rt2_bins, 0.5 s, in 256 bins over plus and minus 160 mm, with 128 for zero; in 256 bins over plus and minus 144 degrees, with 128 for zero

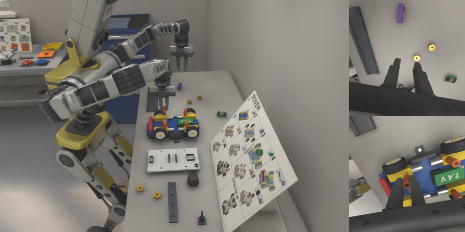R 318 99 106, 0 0 -100, 97 24 0, 14. L 329 360 182, 0 0 -100, 100 1 0, 26. Base. Camera 665 -789 753, -26 76 -59, 95 30 -3

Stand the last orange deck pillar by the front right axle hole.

0 128 128 115 128 128 128 255 128 128 128 128 128 128 195 128 128 128
